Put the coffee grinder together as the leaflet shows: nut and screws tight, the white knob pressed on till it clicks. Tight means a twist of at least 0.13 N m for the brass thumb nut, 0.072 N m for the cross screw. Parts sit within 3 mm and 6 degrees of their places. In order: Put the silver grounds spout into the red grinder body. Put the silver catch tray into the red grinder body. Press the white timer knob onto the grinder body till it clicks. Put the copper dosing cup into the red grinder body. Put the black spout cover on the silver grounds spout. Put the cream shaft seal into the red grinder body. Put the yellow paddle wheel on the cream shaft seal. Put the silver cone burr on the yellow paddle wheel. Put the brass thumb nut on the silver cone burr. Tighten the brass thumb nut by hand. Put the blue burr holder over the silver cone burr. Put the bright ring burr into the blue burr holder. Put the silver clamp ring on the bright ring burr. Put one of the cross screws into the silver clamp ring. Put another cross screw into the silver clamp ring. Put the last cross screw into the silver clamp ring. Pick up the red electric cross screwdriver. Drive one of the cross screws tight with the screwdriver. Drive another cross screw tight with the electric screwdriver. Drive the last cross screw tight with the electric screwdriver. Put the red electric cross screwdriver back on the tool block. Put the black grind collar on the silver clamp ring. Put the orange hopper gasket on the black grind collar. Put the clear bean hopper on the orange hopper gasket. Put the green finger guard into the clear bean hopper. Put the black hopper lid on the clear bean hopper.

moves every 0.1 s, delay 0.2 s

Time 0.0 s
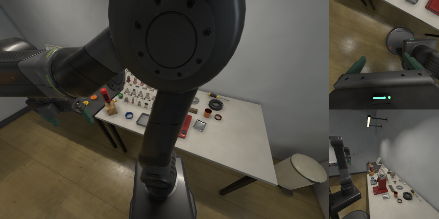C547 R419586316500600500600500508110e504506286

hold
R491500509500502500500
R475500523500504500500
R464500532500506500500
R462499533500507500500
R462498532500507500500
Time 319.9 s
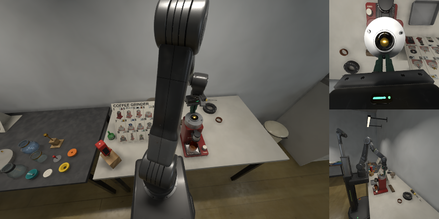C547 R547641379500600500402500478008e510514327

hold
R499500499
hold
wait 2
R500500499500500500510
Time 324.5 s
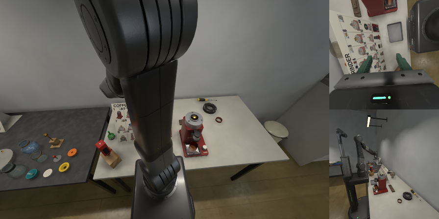C547 R469622354520598504507503400070e492505291

R462509483501483498500
R462509482500483498500
R462509481500483498500
R462510481500483498500
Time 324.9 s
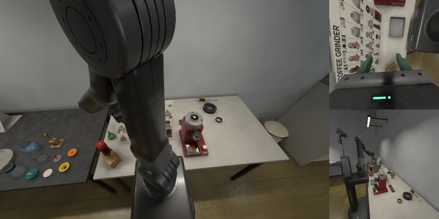C547 R452626346523597511532503405070e485506293

R462510482500483497500
R462510483501483497500
R463510483501483498500
R466515484500484498500
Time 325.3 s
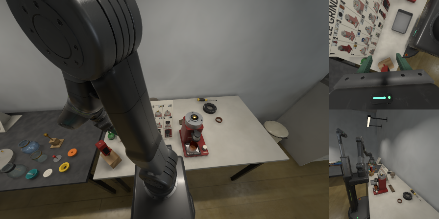C547 R435630338524595518556502417070e473508294

R469522485500485498500
R475533489501487499500
R482540493501490500500
R489541496500494500500
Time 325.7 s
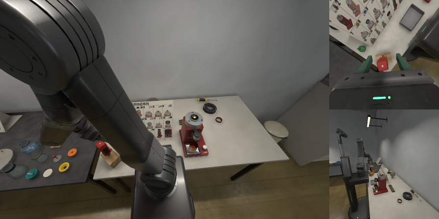C547 R420638331523594525574500433070e458513293

R495537498
R499531499
R501526500
R502519500
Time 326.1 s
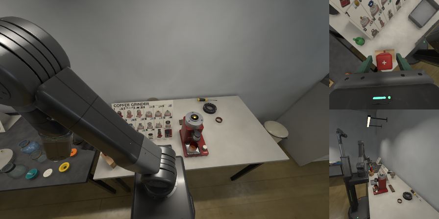C547 R416656329521594528579500439070e441521294

R502513500
R501506500
hold
hold
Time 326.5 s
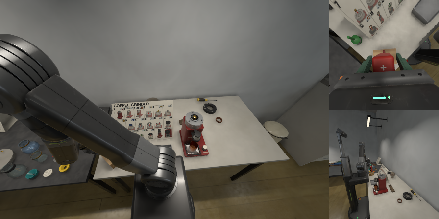C547 R416663329521594527579500439070e436524295

hold
hold
R501500501
R502500502
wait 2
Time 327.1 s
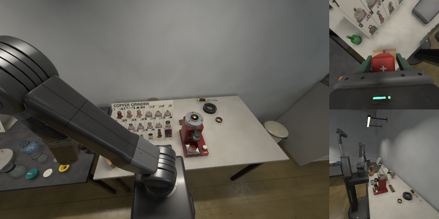C547 R416663329521594527579500439070e436525295

R501499500
hold
R501500500500499500484
hold
R501499500500500500500
R501499500
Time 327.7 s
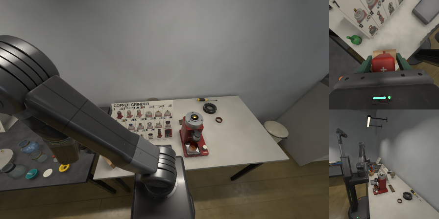C547 R416663330521594528580500439070e436524295

hold
hold
R501500500500500500491
hold
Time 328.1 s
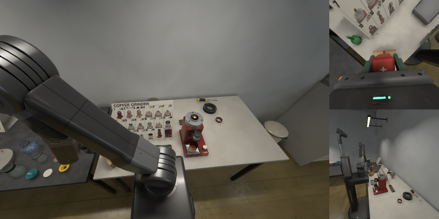C547 R416663329521594528579500439054e436524295

R501500500500500500495
hold
R501499501500500500490
hold
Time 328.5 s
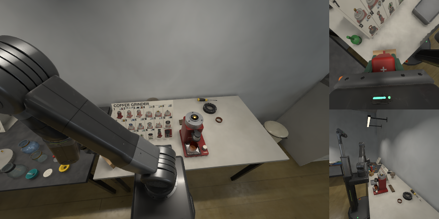C547 R416663329521594528579500439042e436524295

hold
hold
R501498500
R501495500
R500490500
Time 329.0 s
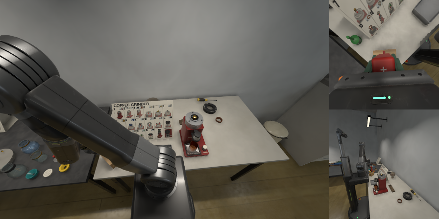C547 R416663330521594527579500439042e436524295

R500485500
R500479499
R501474499
R501472500
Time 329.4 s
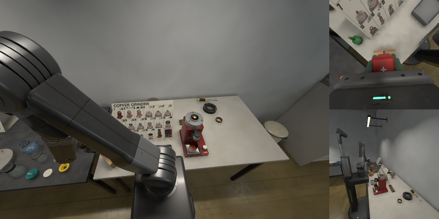C547 R416659329521594528579500439042e442521294

R501471501
R501473501
R501476500
R500481500
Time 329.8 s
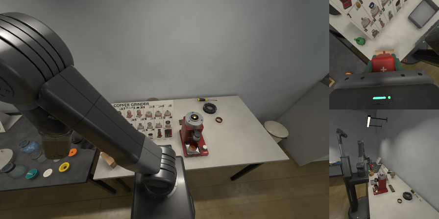C547 R416647329521594528579500439042e452515293

R500486500
R501493500
hold
hold
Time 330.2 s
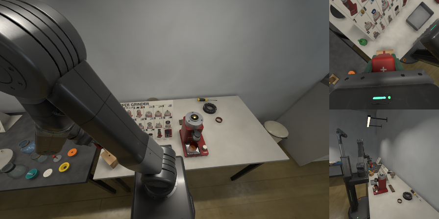C547 R416639329521594528579500439042e457513292

R505487503500499500500
R510474507500498500500
R515465509500498501500
R517460511500497500500
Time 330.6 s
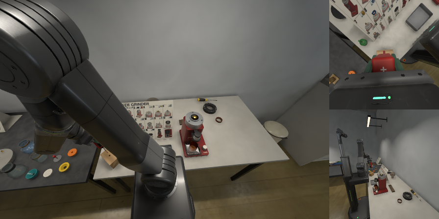C547 R417637330521594528580500440042e460512292

R522459512500496500500
R526462514500496500500
R532468515501496500500
R538474516501496499500
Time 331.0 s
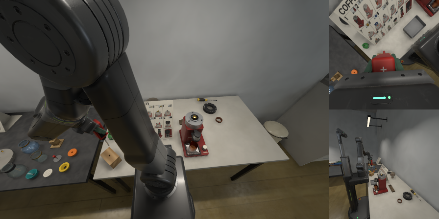C547 R426619335519594528583500444042e483506290

R543479515500495499500
R544483514500495500500
R544484514501495500500
R543483514501495499500
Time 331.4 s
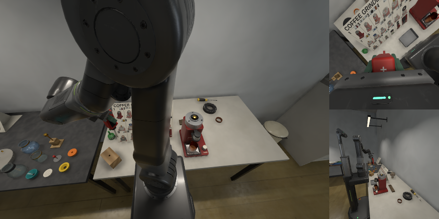C547 R442608342517594530587500451042e503506285

R543483514501496499500
R543483515500496499500
R542483515500495499500
R542484514501495499500
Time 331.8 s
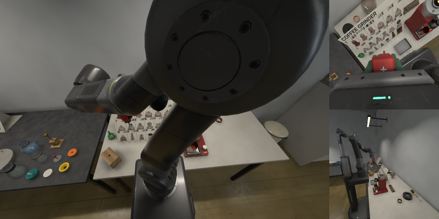C547 R461601348514594532590501457042e517508274

R543485513501495500500
R542488512501496500500
R528493508501498499500
R510497504
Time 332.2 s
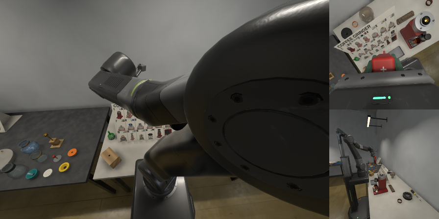C547 R478596353512594533593501464042e521511263

hold
hold
hold
hold
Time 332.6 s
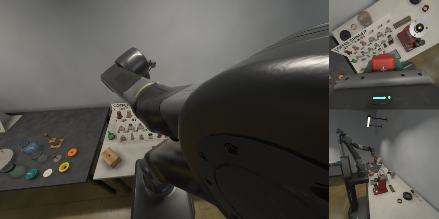C547 R485594355512593534594500465042e519512258

hold
hold
R499499501
hold
R499499500
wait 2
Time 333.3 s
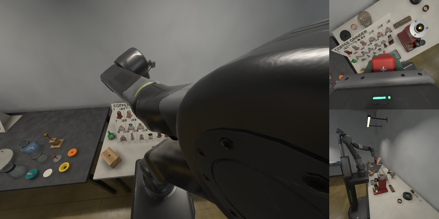C547 R485594355512593534594500465042e519512259

R499501512
R498502525500499500500
R497502536
R499502541500499500500
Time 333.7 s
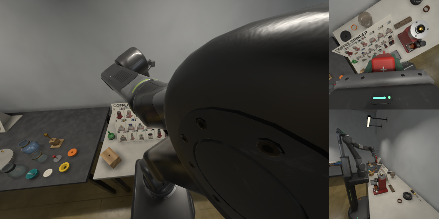C547 R484595360512593534594500466042e514510263

R512502536500498500500
R528501526500496500500
R540498512501496500500
R545497503501496499500
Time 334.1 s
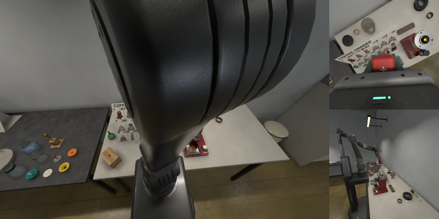C547 R490596375510594533595500469042e503506273

R546498499500496499500
R546498500500496499500
R546499497500496499500
R545500491500496500500
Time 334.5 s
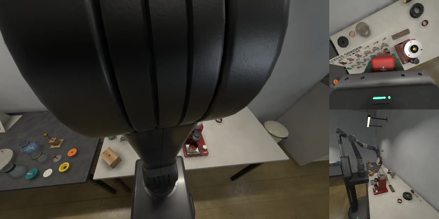C547 R510596377508594534597500476042e498507271

R543500484500497500500
R541501479500498499500
R535501479
R528502483500499499500
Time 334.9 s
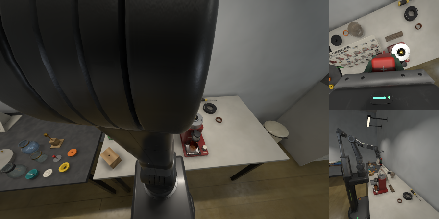C547 R529597371506593535598501481042e493507271

R520501487
R514500490
R507499494
R502499498500499500500
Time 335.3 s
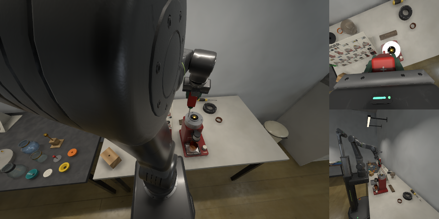C547 R538597365506593535598500482042e490507271

hold
hold
R500503500
R501507500
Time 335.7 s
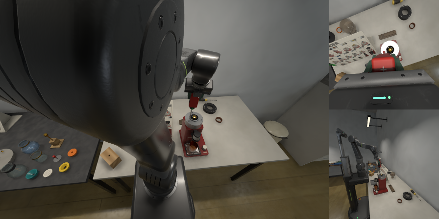C547 R539597364506593535598500483042e490507271

R500508500
R499508500
R499506500
R500504500
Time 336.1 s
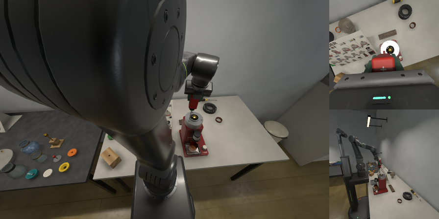C547 R539601364506593535598500483042e490506273

hold
R500500500
hold
hold
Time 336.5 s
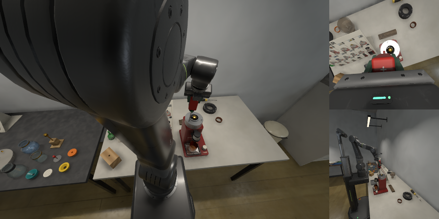C547 R539603364506593535598500482042e491506274

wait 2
R499500500
R499501500
R500501500
R500501500
R500502500
hold
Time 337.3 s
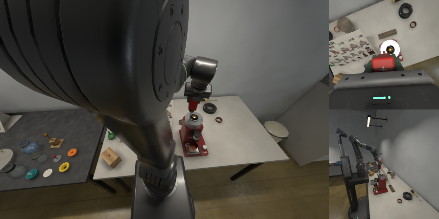C547 R539603364506593535598500483042e491506275

R500503501
hold
hold
hold
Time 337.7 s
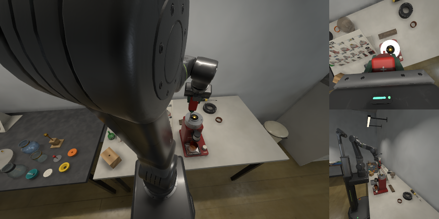C547 R539603364506594535598500483042e491506275

hold
hold
hold
hold
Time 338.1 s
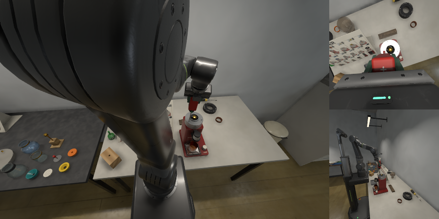C547 R539603364506594535598500483042e491506275

hold
hold
hold
hold
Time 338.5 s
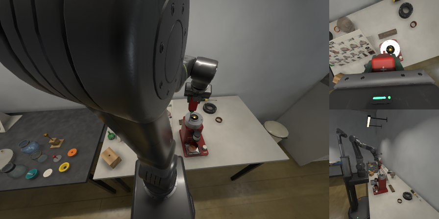C547 R539603364506594535598500483042e491506275

hold
hold
hold
hold
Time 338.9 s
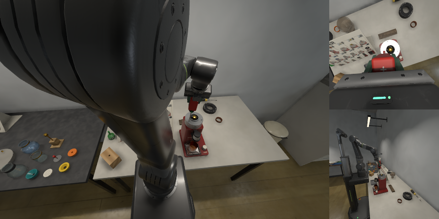C547 R539603364506594535598500483042e491506275

hold
hold
hold
hold
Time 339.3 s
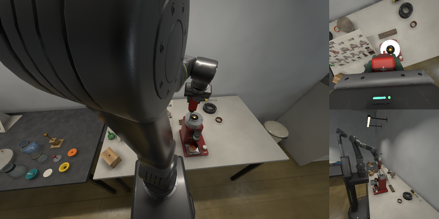C547 R539604364506594535598500483042e491506275

hold
hold
hold
hold
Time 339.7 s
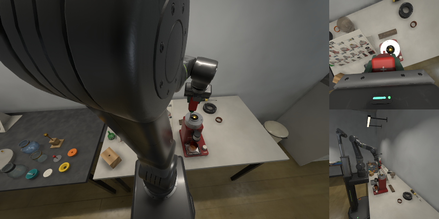C547 R539604364506594535598500483042e491506275

hold
hold
hold
hold
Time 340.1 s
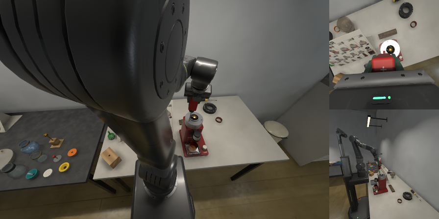C547 R539604364506594535598500483042e491506275

hold
hold
hold
hold
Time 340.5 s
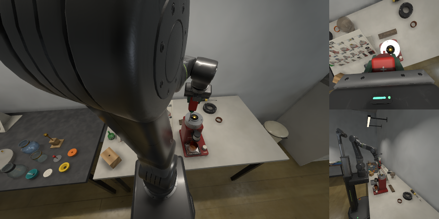C547 R539604364506594535598500483042e491506275

hold
hold
hold
hold
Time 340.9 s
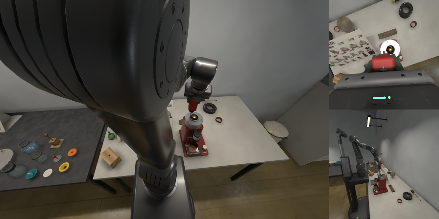C547 R539604364506594535598500483042e491506275

hold
hold
hold
hold
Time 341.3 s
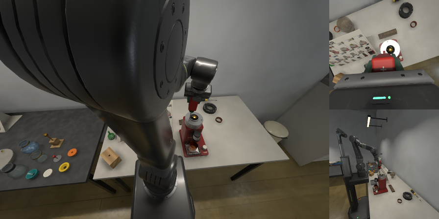C547 R539604364506594535598500483042e491506275

hold
hold
hold
hold
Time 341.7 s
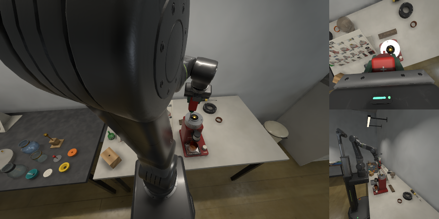C547 R539604364506594535598500483042e491506275

hold
hold
hold
hold
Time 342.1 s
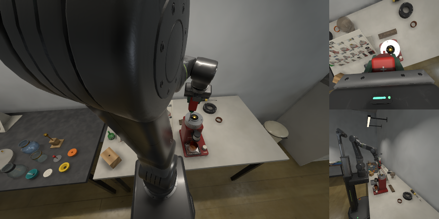C547 R539604364506594535598500483042e491506275

hold
hold
hold
hold
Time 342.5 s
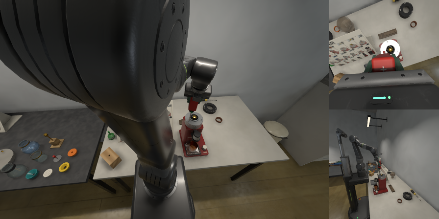C547 R539604364506594535598500483042e491506275

hold
hold
hold
hold
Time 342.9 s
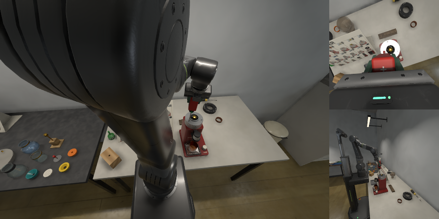C547 R539604364506594535598500483042e491506275

hold
R499502501
hold
R500503500
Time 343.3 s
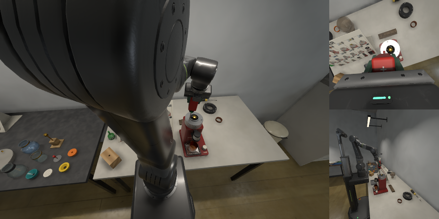C547 R539604365506594535598500482042e491506275

hold
hold
R500504501
hold
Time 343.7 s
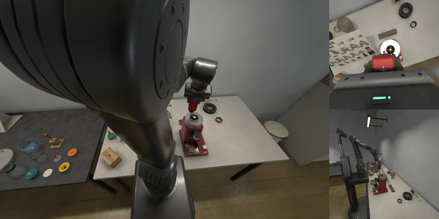C547 R539604364506593535598500483042e491506275

hold
hold
hold
hold
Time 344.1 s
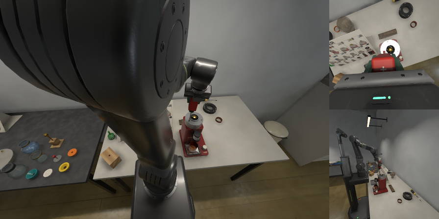C547 R539604364506593535598500483042e491506275

hold
hold
hold
hold
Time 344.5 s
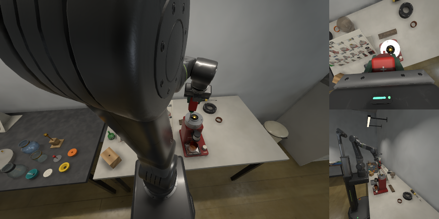C547 R539604365506593535598500483042e491506275

hold
hold
hold
hold
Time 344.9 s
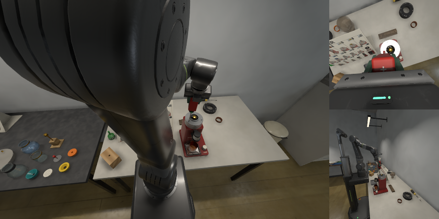C547 R539604365506593535599500484042e491506275

hold
hold
hold
hold
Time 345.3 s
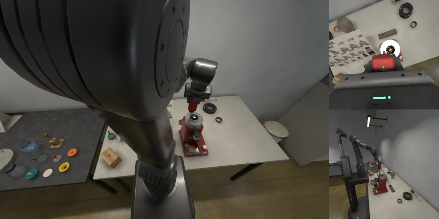C547 R539604365506593535599500483042e491506275

R500502500
hold
hold
hold
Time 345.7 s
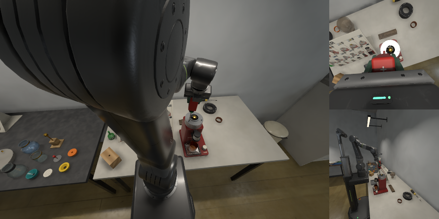C547 R539604365506593535598500483042e491506275

hold
hold
hold
hold
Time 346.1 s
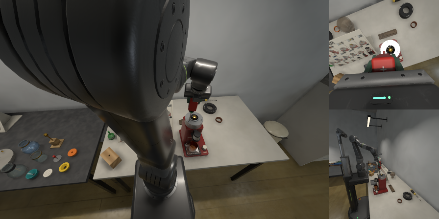C547 R539604364506593535599500483042e491506275

R500502500500502500500
hold
R500500500
R500496500
